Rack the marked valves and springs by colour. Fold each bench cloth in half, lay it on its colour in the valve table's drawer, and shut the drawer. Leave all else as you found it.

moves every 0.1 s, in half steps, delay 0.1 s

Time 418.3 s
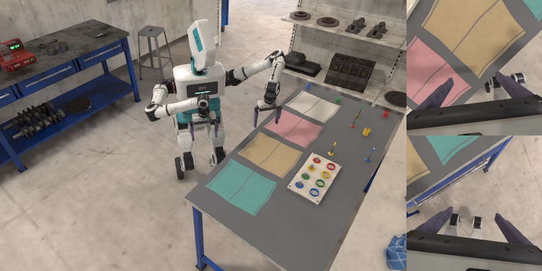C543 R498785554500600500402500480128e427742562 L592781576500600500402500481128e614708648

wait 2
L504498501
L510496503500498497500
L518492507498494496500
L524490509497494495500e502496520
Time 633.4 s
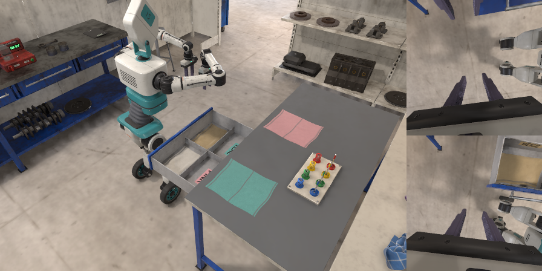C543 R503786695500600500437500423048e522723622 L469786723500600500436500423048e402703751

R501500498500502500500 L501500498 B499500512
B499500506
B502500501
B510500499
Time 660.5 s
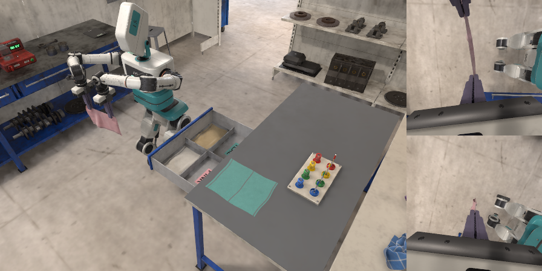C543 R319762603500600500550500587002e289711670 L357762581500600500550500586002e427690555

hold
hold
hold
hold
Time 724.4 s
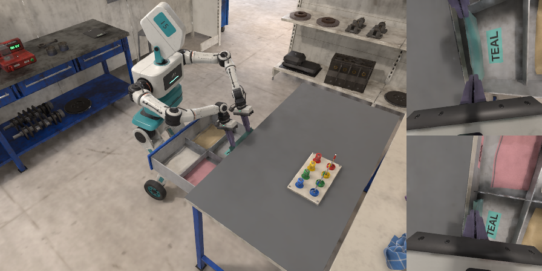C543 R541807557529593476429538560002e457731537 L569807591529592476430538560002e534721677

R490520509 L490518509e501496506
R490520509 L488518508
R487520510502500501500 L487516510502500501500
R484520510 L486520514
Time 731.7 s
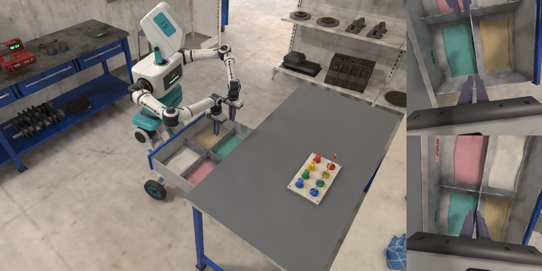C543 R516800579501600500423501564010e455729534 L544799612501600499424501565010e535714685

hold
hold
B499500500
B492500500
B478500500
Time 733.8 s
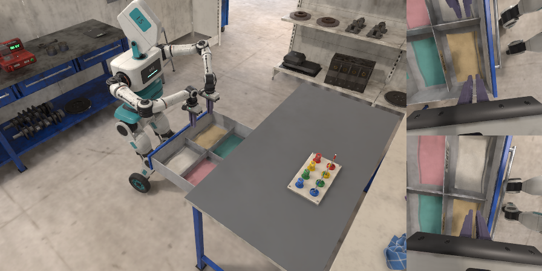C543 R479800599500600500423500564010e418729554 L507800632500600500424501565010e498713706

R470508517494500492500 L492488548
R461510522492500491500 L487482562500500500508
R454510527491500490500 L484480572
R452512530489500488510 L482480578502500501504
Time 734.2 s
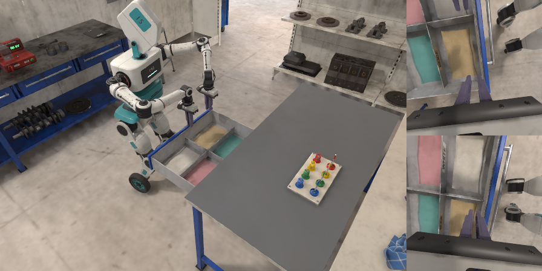C543 R473802602506600496423507564010e416729552 L505797642501600499424501565018e499712715

R453512531489500488500 L483480580e488482581
R453512531489502488500 L485480581502500501504
R452512530491502490500 L483480580
R450512529491500490507 L483480580
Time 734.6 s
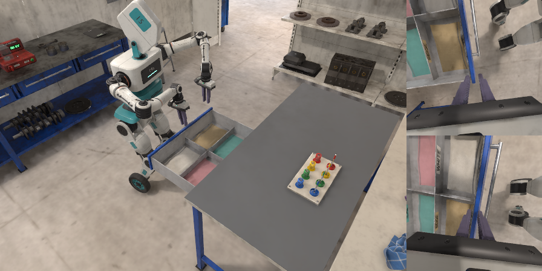C543 R462805610516598486426521563020e417729553 L501792662501600499424501565026e495709738

R453510528491500490500 L484482575
R458508525491500490500 L483484567502500501504
R469508518494500492500 L489488551
R480506512497500495500 L495492535
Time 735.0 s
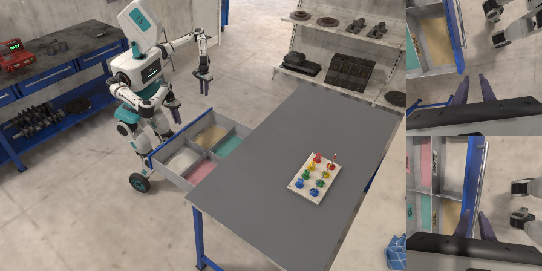C543 R452807616525595480428532561027e420731557 L497788677501600499424501565030e489710753

R491504505 L497496516
hold
R500500500
L500500500500500500500
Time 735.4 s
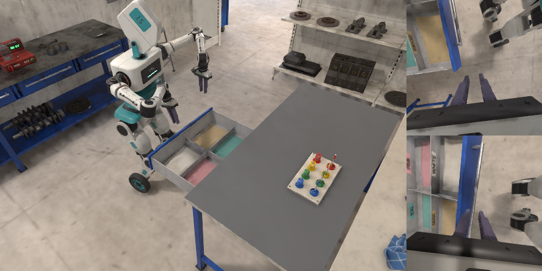C543 R450807617526594479428534561027e421732558 L497787680500600499424501565030e488711755

hold
R500502500
R504508498
R505516497
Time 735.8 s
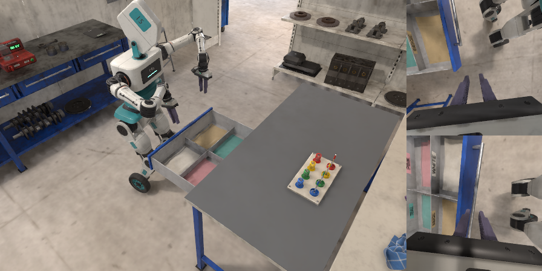C543 R450807617526594479428534561027e421732558 L497787680500600499424501565030e488711755

R506528492
R509536489
R513540487
R513542490
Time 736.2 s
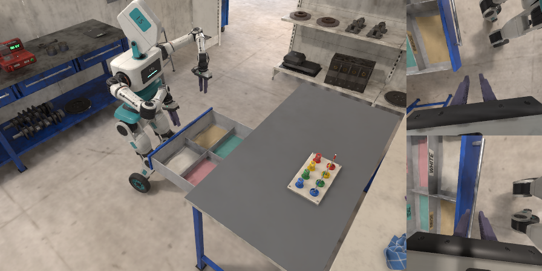C543 R452814615526594479428534561027e420736557 L497787680500600499424501565030e488711755

R513542490
R510538491500500500500
R509528492
R507518495
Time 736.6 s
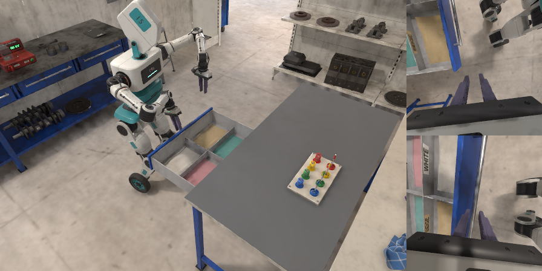C543 R455823613526594478428534561027e419740557 L497787680500600499424501565030e488711755

R504510495
hold
R500500500
hold
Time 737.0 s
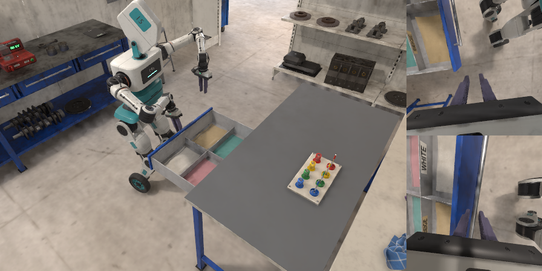C543 R455825612526594479428534561027e419741557 L497787680500600499424501565030e488711755

R500500500500500500473
hold
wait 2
R499500502
hold
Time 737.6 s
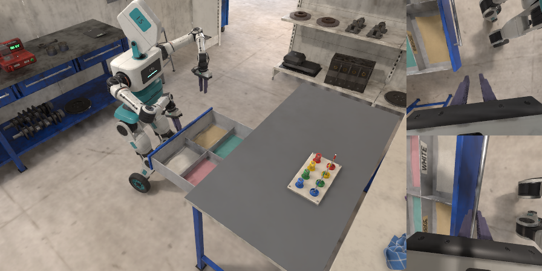C543 R455825612526594478428534561014e419741557 L497787680500600499424501565030e488711755

R499500502500500500500
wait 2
R504500498
R512500492e501488498
R523500482e497490495
R532502474e494492492
R538502469
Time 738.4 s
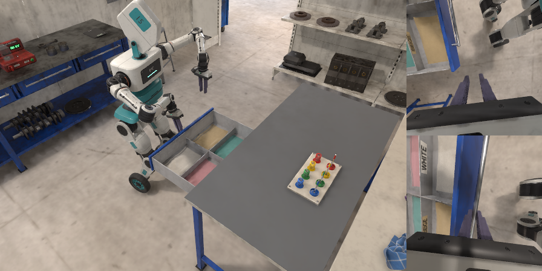C543 R458825610526594479428533561014e418739556 L497787681500600499424501565030e488711755

R545502465
R549502460
R550502458
R551502457497500495500
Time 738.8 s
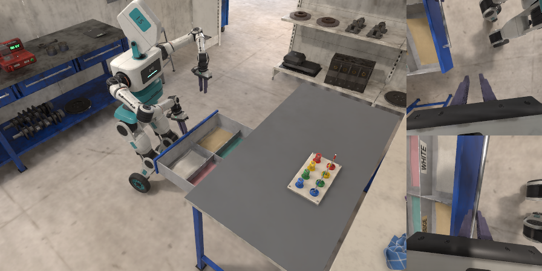C543 R468825601525594479428533561014e416737553 L497787680500600499424501565030e488711755

R553502455492500491500
R554502454489500488500
R551502454489500488500
R551502457492500488500
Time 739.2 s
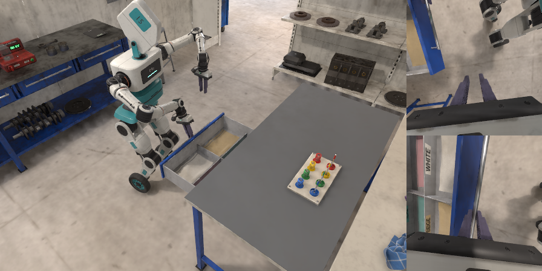C543 R479825592532591473430541559014e416737553 L497787681500600499424501565030e488711755

R551500457492500488500
R551500457491500490500
R553498455489502488500e508496506
R550498456489500488500
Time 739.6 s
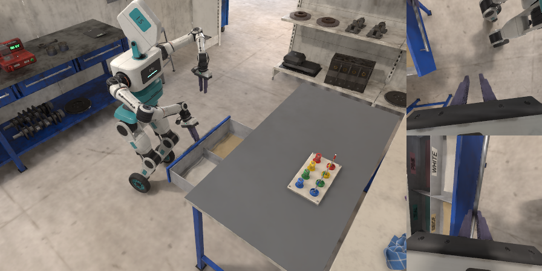C543 R490825583539586467434551555013e417737554 L497787681500600499424501565030e488711755

R550498456491500490500
R550498456491500490500
R551498454492500488500
R548498454491500490500
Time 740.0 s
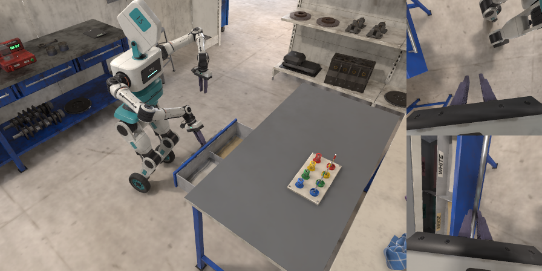C543 R501825574546581462438559552013e418738555 L497787681500600499424501565030e488711755

R548498454491500490500
R547498456489502488500
R547498459489502488500
R546498460489500488500
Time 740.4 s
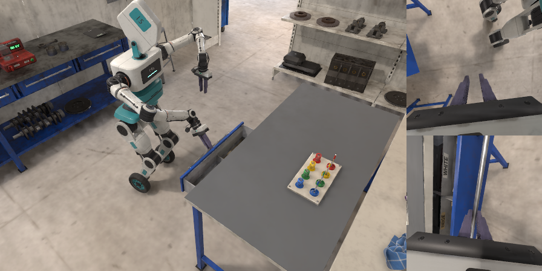C543 R511825565551575457443567548013e420740558 L497787680500600499424501565030e488711755

R548496462491500490500
R548496462491500490500
R546496463491500490500
R542496465492500488500
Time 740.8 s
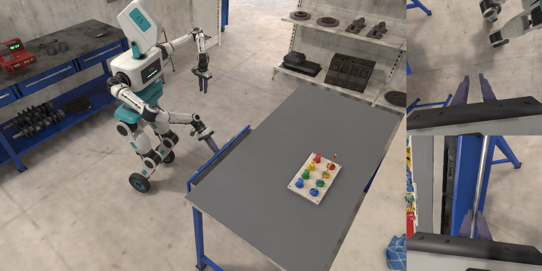C543 R521824556556568452448573544013e423743562 L497787680500600499424501565030e488711755

R538496467493500489500e513508519
R534496468494500492500
R527496473495500493500
R524496478
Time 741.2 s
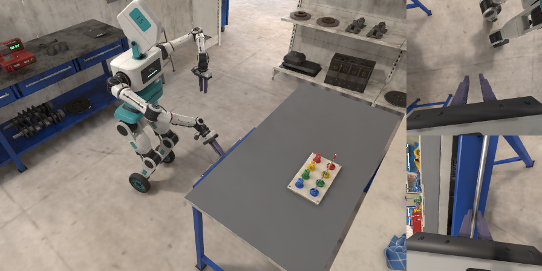C543 R529824550560563450452578540014e425745566 L497787680500600499424501565030e488711755

R522498479 L500500500
R520498483
R514498486
R512500489
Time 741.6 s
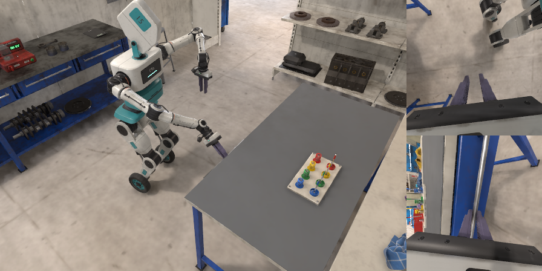C543 R533824546560563450452578540014e427747569 L497787680500600499424501565030e488711755

R512500489
R512500489498502499500
R510500491
R505500494
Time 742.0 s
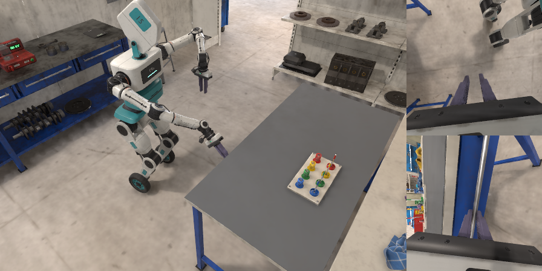C543 R536824544560562450452578540014e428748572 L497787680500600499424501565030e488711755

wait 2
R497500500
R500500500
R501500498
R503500497
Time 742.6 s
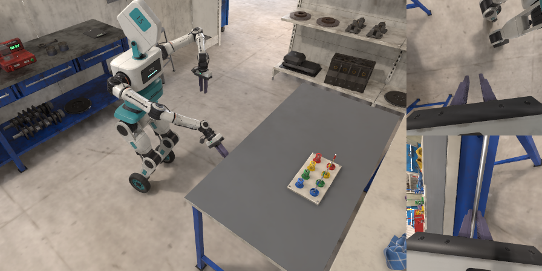C543 R537824543560562450452578540014e429749573 L497787680500600499424501565030e488711755

hold
hold
R501500498500500500516
hold
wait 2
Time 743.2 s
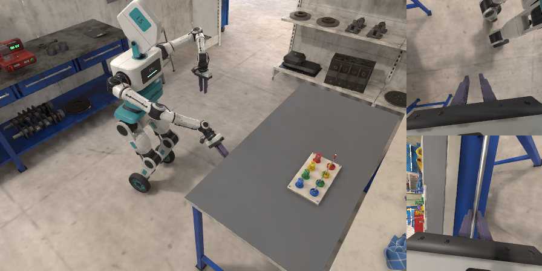C543 R537824543560562450452578540021e429749573 L497787680500600499424501565030e488711755

hold
hold
R500500500
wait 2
R492496506
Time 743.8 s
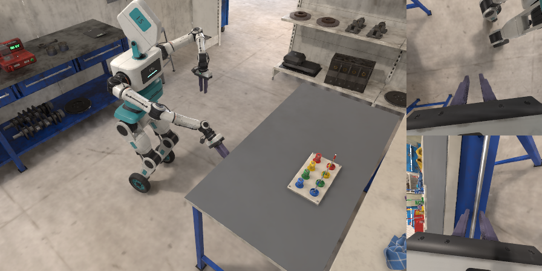C543 R537824543560562450452578540030e429749573 L497787680500600499424501565030e488711755

R486490514
R480480517
R474472522
R466462529
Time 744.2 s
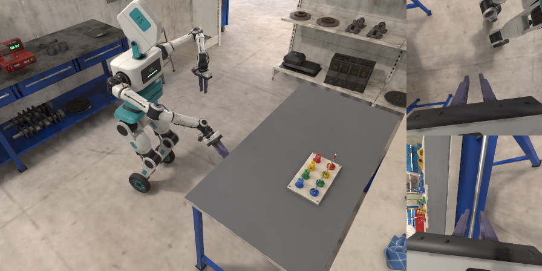C543 R533820547560562450453579540030e426744567 L497787680500600499424501565030e488711755

R458458535500502500510
R450454539502502504500
R443456541505500507527 L500500500500500500517
R434458542506500508500e471454463
